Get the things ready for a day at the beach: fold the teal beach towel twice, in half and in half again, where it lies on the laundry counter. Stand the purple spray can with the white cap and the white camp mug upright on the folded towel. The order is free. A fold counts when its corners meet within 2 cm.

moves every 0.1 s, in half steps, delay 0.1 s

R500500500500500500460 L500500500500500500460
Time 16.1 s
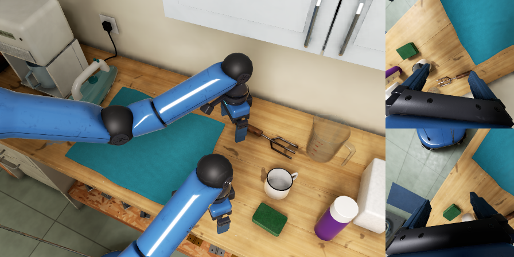C554 R501703325500600500468500595094e447667272 L517689386500600500468500595094e443648361

R499496508501500498460 L484498509505504498460
R496492522502502494460 L458496523512510491460
R493488538501504492500 L429496538518516485500
R491482548502504488500 L408494547523520483460
R493480555503504486460 L395494555526522486460
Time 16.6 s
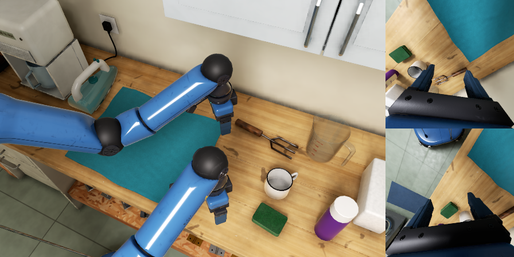C554 R501701333506600501470501595069e446666275 L504688393511599512478490597057e429662359

R492482557505504487460 L390494558529522491471
R494482557505504487474 L387494559530522498500
R494482557502504488500 L385492558530520507500
R494480557503504486500 L385492558529520515500
R494480557505504487500 L383494557527520520500
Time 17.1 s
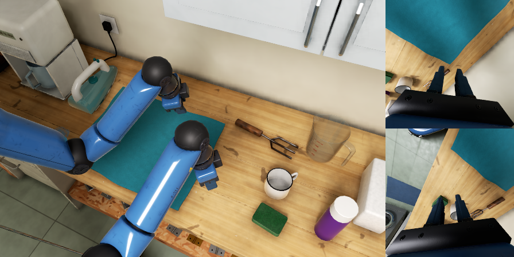C554 R499696349519598504474501597028e444661284 L473686409515592535499465594028e406676355

R494480557505504487500 L381494557523518525500
R494480557503504486500 L379492558521516531500
R492480557503504486500 L379492558517518534500
R492482557505504487500 L379494556513518535500
R494480557505504487500 L380494554508518537500
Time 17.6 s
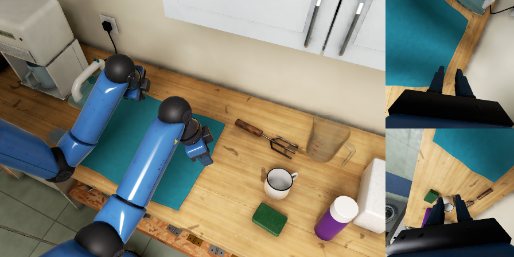C554 R497691363530595506478501597028e442656292 L443684422500588548523453585028e395680353

R494480557503504486500 L378492554505520540500
R494480557503504486500 L381492552501522539500
R492480557503504486500 L382494550497522537500
R493480553504504489500 L387494548492520533500
R493482549504502489500 L396494545490520528500
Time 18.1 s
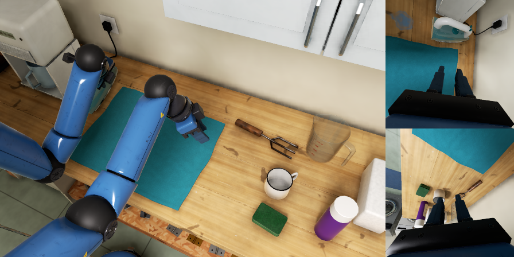C554 R495685380542590507482501598028e439645304 L408682437480584550556468577028e386681354

R495484543504502489500 L409496539489520524500
R495488537503502491500 L422496533489516519500
R498488529502502494500 L437496526490512516500
R497490525502502494500 L450496520493510514500
R496494516 L467498514497508509500
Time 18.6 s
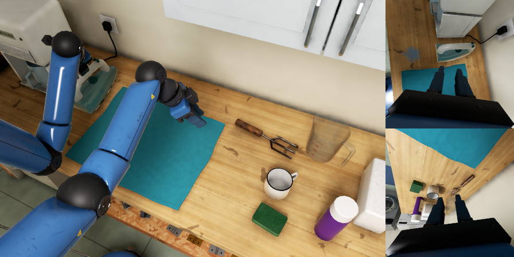C554 R494682390550586508484500599028e437636310 L388682446472585545571486569028e383681360

hold
hold
L501498498
hold
L500500500
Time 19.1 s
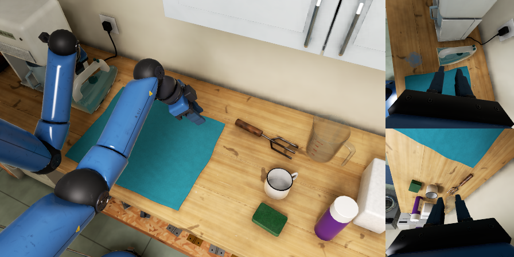C554 R494682391550586508484500599028e437635311 L386681446472585545572487568028e382681360

R500506500e499504502 L500506500e501506503
R500516500e499514502 L500516500e501516503
R500526500e500526500 L500526500e501528503
R500536500e500536500 L500536500e501536503
R500544500e500540500 L500544500e500542500
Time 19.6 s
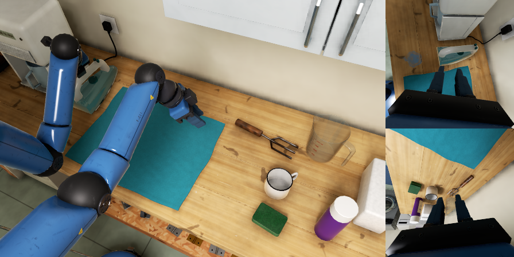C554 R494688391550586508484500599028e437641311 L386687447472585545572487568028e382686360

R500552500e500542500 L500552500e498544495
R500548500e500542500 L500548500e499542497
R501544498e500542500 L498544499e500542500
R500540500e500542500 L499542497e500542500
R500540500e500542500 L501542498e501542503
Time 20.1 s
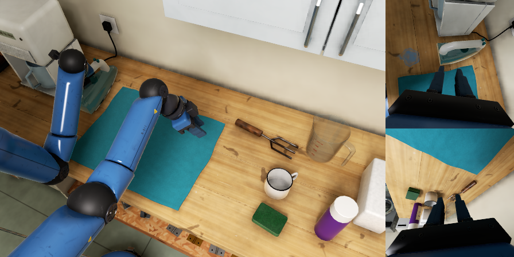C554 R494701391550586508484500599028e437653311 L386701447472585545572487568028e382698359

R500540500e500542500 L500540500e501542503
R500542500e500542500 L500540500e501540503
R500540500e500542500 L500538500e501540503
R499538497e500542500 L500540500e501540503
R499540497e500540500 L498540499e499540502
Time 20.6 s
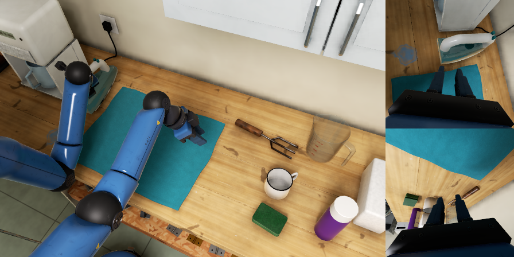C554 R494711391550586508484500599028e437662311 L386711447472585545572487568028e382708359

R500540500e500538500 L499540497e500540500
R500538500e499538502 L501538498e501540503
R500540500e500540500 L500540500e501540503
R500540500e500540500 L500540500e501540503
R500540500e500540500 L500540500e501540503
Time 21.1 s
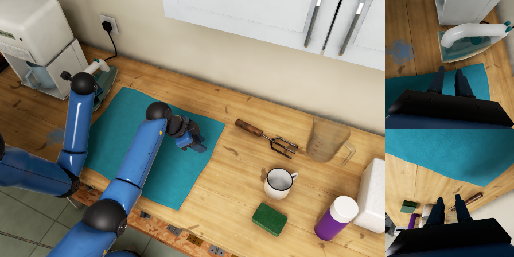C554 R494724391550586508484500599028e437676311 L386723447472585545572487568028e382721359

R500540500e500540500 L500540500e501540503
R499536497e500542500 L500536500e501540504
R499528497e500540500 L500528500e504538508
R500518500e499528502 L498518499e504526508
hold
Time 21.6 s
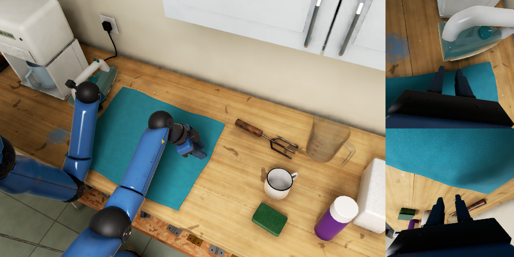C554 R494732391550586508484500599028e437686311 L386732447472585545572487568028e382731360

hold
L501500498
hold
hold
R500522500499500497500 L503522497489500500500
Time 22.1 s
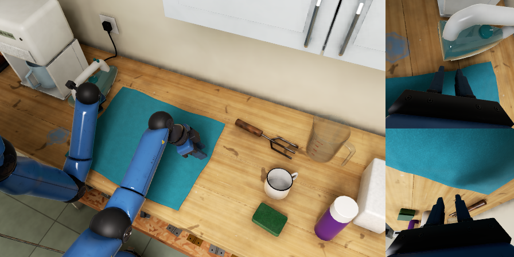C554 R494732391550586508484500599028e437686311 L386732447472585545572487568028e382731360

R500544500 L506544496480502501500
R499554502501500498500 L508554496480502503500
R499552502501500498500 L506554496482502502500
R500546500 L503546497489502500500
R500534500 L501536498494500500500
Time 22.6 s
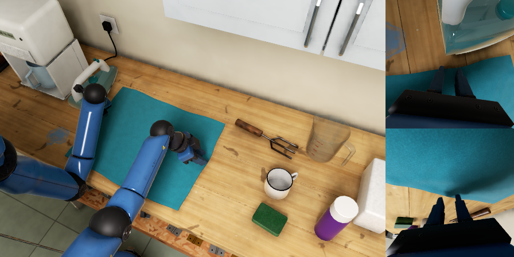C554 R494745391552585508485500599028e437685312 L388745446471590532573499568028e383731361

R500518500 L499520497
R498506499
hold
hold
hold
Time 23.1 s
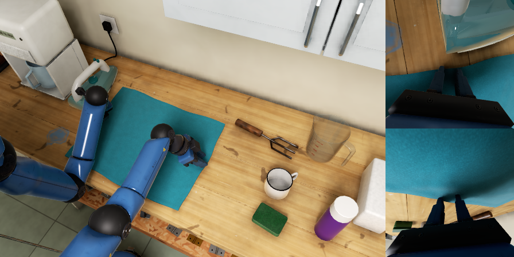C554 R494747391552585508485500599028e437683312 L388748445471591531573500569028e382731360

R500506500 L500504500
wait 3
L500506500
R498508499
hold
hold
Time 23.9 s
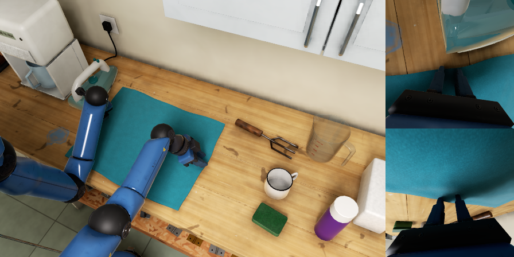C554 R494747391552585508485500599028e437683312 L388748445471591531573500568028e382731360

R500508500500498500490 L500506500500500500490
R500508500500498500490 L500506500500500500490
R498508499499500502490 L500506500497502501490
hold
L502506501500500500490
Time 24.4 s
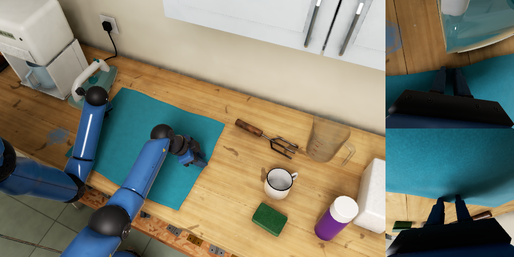C554 R494747391552585509484500599019e437684312 L388748445471591531573501568019e382731360

R500508500498500499490 L500506500500500500491
R501508498498500499491 L500506500498500499491
R501508498499500502495 L499506502498500499495
L499506502500500500495
hold
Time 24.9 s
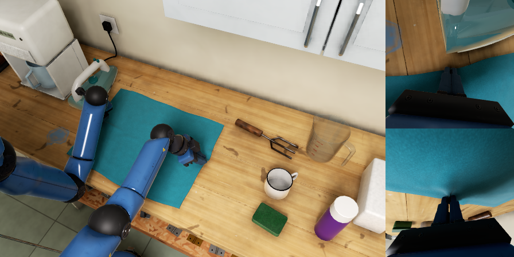C554 R494747391552585509484500599010e437683312 L388748445471591531573500568004e382731360

hold
hold
L500506500499500502490
hold
R501508498498500499490
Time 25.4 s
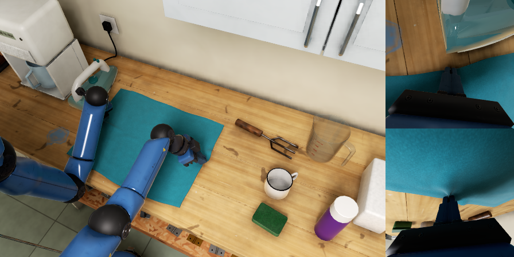C554 R494747391552585509484500599003e437683312 L388748445471591531573500568004e382731360

hold
hold
R500498500504500499500 L501496503503500497500
R500488500510500497500 L501486503509500493500
R503472499515500493500 L501470504516500491500
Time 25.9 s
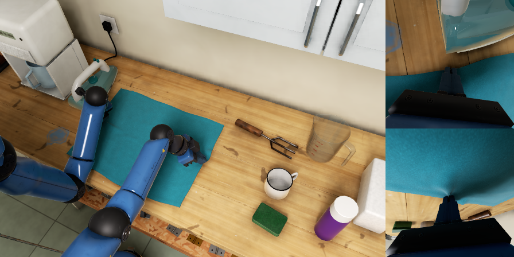C554 R494746391553584511484497599003e436689310 L388747446473590533573496568004e382732359

R502458501521500489500 L501456504521500489500
R502452501526500486500 L502448505527500484500
R503448503531502486500 L505446508532502482500
R504448506533502484500 L507450511532502482500
R505452508533502484500 L506452513533500480500
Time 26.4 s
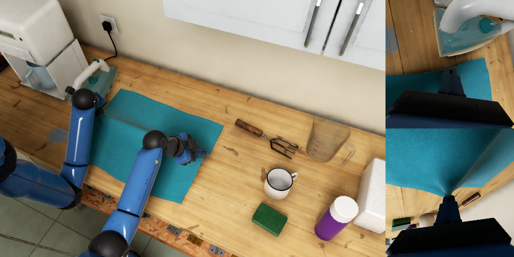C554 R495733392562572531483474595003e432704300 L389733448486582556571469563003e379733353

R505456510533500484500 L506456513533500480500
R505458510533500484500 L506458513533502480500
R507460511535502485500 L507460515531502479500
R509462512535502485500 L509462516531502479500
R508464514535502485500 L509464516531502479500
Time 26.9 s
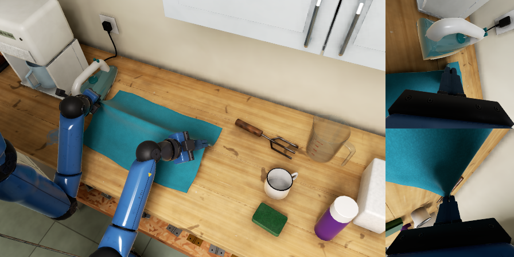C554 R496722395571549550479447582003e429711293 L391722452501563578563439549003e377734345

R510464514535502485500 L510464519531502479500
R509464516533500486500 L511464521531504479500
R511464517533500486500 L513464524532504477500
R512464519534500489500 L516462527532504477500
R514460526533498491500 L518460532530506477500
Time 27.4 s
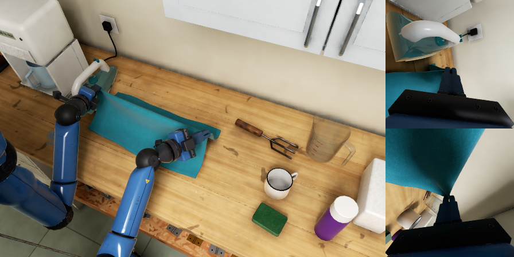C554 R499712400576523561472427562003e429714290 L395712458514537592549417526003e375734338

R520452537529498496500 L526454546521512478500
R527448548524496504500 L537448562513516481500
R533450557514496514500 L543448575501518485500
R535458562506494519500 L546458583491520488500
R534468565503492522500 L549468586489524490500
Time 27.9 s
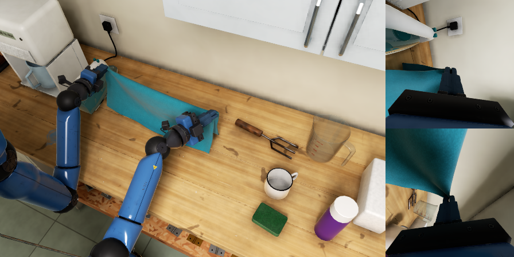C554 R507699414573516566476415547003e435701301 L405699476532526591537408513003e378732359

R531482560504492525500 L549480582487526489500
R520500539506492525500 L535500562487526489500
R504516512504492523500 L516518531488522491500
R477528475498494518500 L487528483488514498500
R458532440490498511500 L462530441487506506500
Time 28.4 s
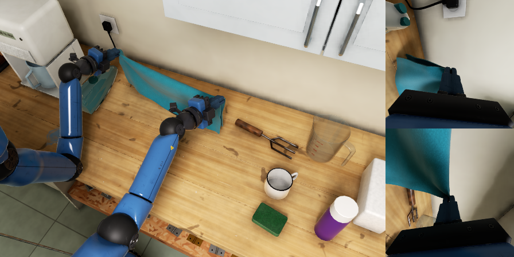C554 R510701421564529571492411544003e440692306 L411701488552533579533407517003e377726375

R448534421486500510500 L448534421484500509500
R444538416483500513500 L443538417483500513500
R442548419481500512500 L443548417480500514500
R445556423481502512500 L445556423480500514500
R449562424481502512500 L448562426481500512500
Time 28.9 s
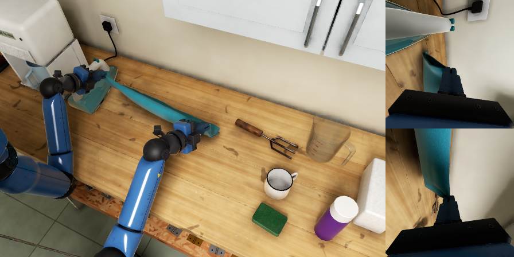C554 R495712399560546566500418557003e432712291 L397712466548550572542415531003e373731360

R450566426481500512500 L450566426481500512500
R451570429481500512500 L452572427480500514500
R454576432483502513500 L453576432480500514500
R459578438483502513500 L457578437481500512500
R463576444481500512500 L462578446483500513500
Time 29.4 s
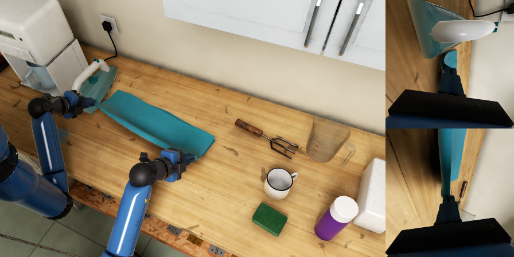C554 R482732381553563557509429570003e425723277 L384732447541566562551426545003e373734344

R468570452481500512500 L468570454482500515500
R474560461480500514500 L474560461480500514500
R479546469483500513500 L479546469483500511500
R485534477486500510500 L485532477486500510500
R492518486489500507500 L490518486489500507500
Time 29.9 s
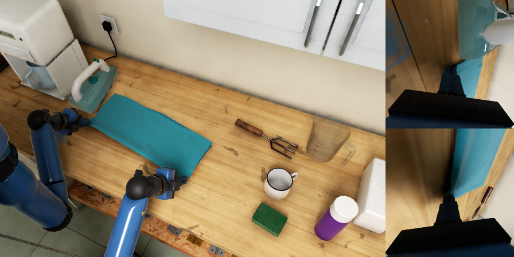C554 R475747371546576546516442580003e423726272 L377746438533579551558440555003e375734338

R498506495
hold
hold
R500502500500500500515 L500500500500500500515
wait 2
R499504497
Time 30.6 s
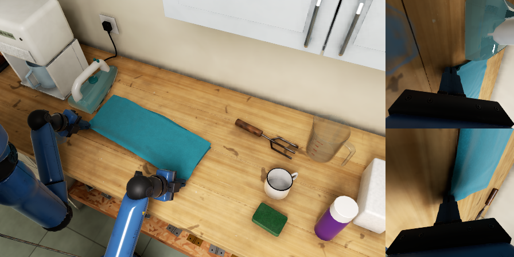C554 R475747370545577545517444581005e423725272 L377747437533581549559442556003e375734338

hold
hold
L499504497
hold
hold
R494494487 L493488489
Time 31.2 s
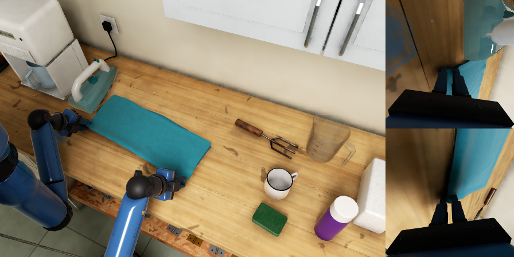C554 R475746371545577545516443580015e423725272 L377747437533580550559441556017e375734338

R489478479493502502500 L489472483497500503500
R489468479 L489462483
R492470486497500501500 L490468486
R496484494 L494484494
L498496499
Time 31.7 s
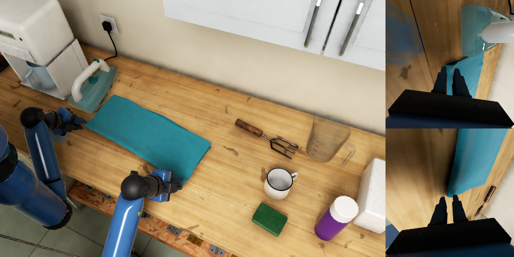C554 R473740366544579543518446582018e422726272 L374740433532581549559443556018e374734340

R500500500
hold
L500498500
R500492500e500494500 L500492500e500494500
R500482500e500482500 L500482500e501482498
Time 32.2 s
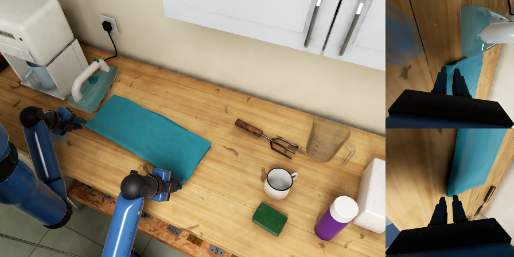C554 R473740366544579542518446582018e422725272 L375739434532581549560443557018e374734340

R500470500e500470500 L500470500e501470498
R500460500e500462500 L500460500e500462500
R500450500e501458503 L500450500e499458504
R498448499e501456503 L500448500e498458506
R498454499e500458500 L500454500e499458502
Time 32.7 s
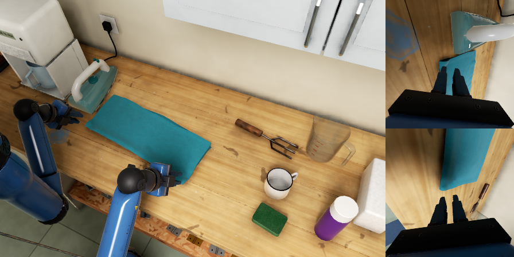C554 R473728366544579542518446582018e423715273 L375728434532581549560443556018e374724341

R500458500e500458500 L501460498e501458498
R500460500e500460500 L501460498e501458498
R500460500e500460500 L500458500e500460500
R500458500e500460500 L500458500e500460500
R500458500e500460500 L498460499e501460498
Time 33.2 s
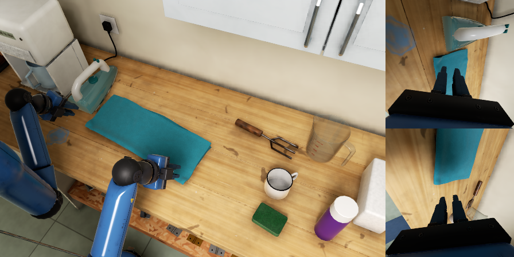C554 R473717366544579542518446582018e423703273 L375716434532581549560443556018e374712341

R500460500e500460500 L498460499e501460498
R500462500e501460498 L500462500e501460498
R501462498e501460498 L500460500e501460498
R501460498e500460500 L500458500e501460498
R500458500e500460500 L500458500e501460498
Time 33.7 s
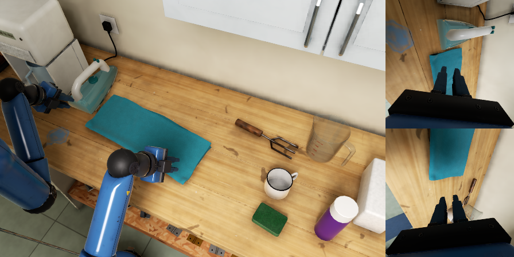C554 R473706366544579542518446582018e423692273 L374705434532581549560443556018e374701341

R500462500e500460500 L500462500e501460496
R500470500e499462496 L500472500e503460491
R500484500e499474497 L500484500e503472492
hold
hold
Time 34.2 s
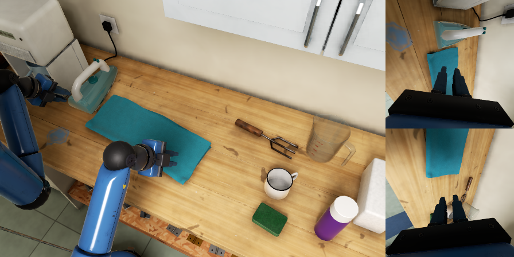C554 R473699366544579542518446582018e422684272 L375699434532581549560443556018e374693340

L500498500
R500496500
hold
R507498498499498497540 L501498503498494499513
R524496494496492494540 L505500508492482497500
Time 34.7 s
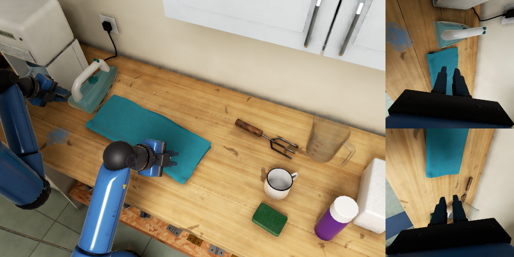C554 R473699366545579542517446583018e423684272 L375699434531582549558443558018e374693340

R544494490493486491540 L511504517489470494500
R562494488490482488540 L517506523486460493500
R571494486487478484540 L520508527482454491500
R576492485485476482540 L521512529480450491500
R578490486485476482540 L520518527478448490500
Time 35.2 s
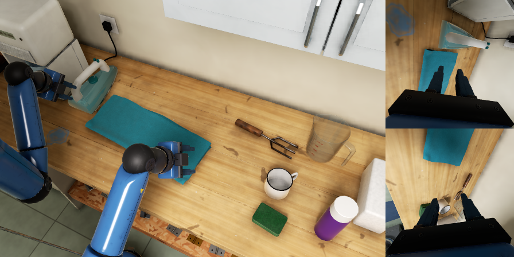C554 R490698363547577543494454589067e429683272 L379701440519587546527451583031e374693346

R578490484485478482500 L520522527478448490500
R578490484487476483500 L519526528480448491500
R578490484487476483500 L522532527481448489500
R578490484485476482500 L523536525479446488500
R578490484485476482500 L523542525478446490500
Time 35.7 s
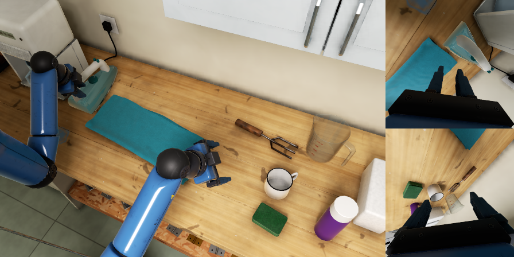C554 R512695359550575543467470590094e438680274 L385709448508594534477469592031e376691357

R578492486485476482500 L522548527480448491500
R578490486487478483500 L522552527480448491500
R574490484487478483500 L522554523480450491500
R567492486487478484500 L522554521482454491500
R560492488488482485500 L518552519484460490500
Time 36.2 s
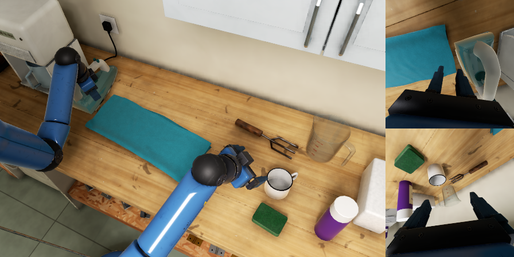C554 R533693355552573545445489582094e448675274 L391724455503598517434489575031e379688368

R551492489491484488500 L517546517488466491500
R542494490493486491500 L514540514489470494500
R534494493495490492500 L511532510491476497500
R525496494496494494500 L507522509494484498500
R512498496497496497500 L503510503497492497500
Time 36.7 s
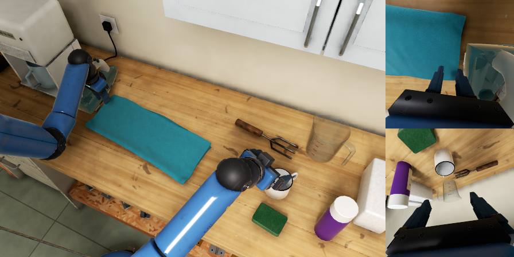C554 R544692353553571546435499576094e455671275 L395735459505600509417499556031e380685375

hold
hold
hold
hold
L503520503
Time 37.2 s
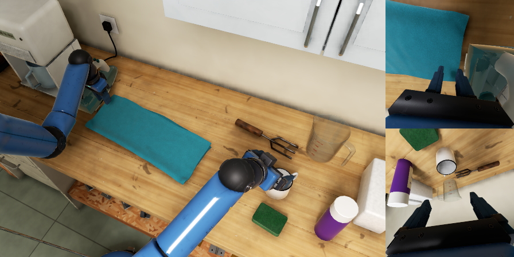C554 R544692353553571546434500575094e455671275 L395735459506599508416500555031e380685375

L505542504502500501500
L503546503
L502542501
L500534500
L500526500
